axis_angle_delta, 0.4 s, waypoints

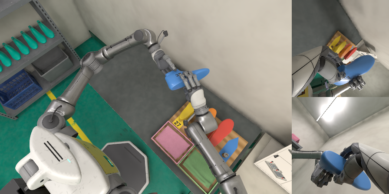R 638 -95 323, 45 88 -16, 5 16 99, 58, tips 13 14 134, 25 89 136, 6 87 136, -11 89 131. L 662 -34 313, -33 -91 25, 0 27 96, 22, tips 16 -33 134, 24 -70 135, 7 -72 135, -11 -69 131. Base. Camera 274 -237 978, 26 31 -91, 65 -76 -7

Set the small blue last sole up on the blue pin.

right position: 0.0 0.0 0.0; rotation: -0.85 -0.02 0.52 0.1; gripper: 5.2; thumb: 0.0 0.1 0.0; index: 0.0 -0.8 0.0; middle: 0.0 -0.3 0.0; ring: 0.0 -0.5 0.0
left position: 0.0 0.0 0.1; rotation: -1.00 0.04 0.00 0.4; gripper: 0.7; thumb: -0.5 -3.2 -1.4; index: -0.1 1.9 -0.6; middle: -0.1 1.3 -0.5; ring: -0.1 0.5 -0.1
base: 0.0 0.0 0.0
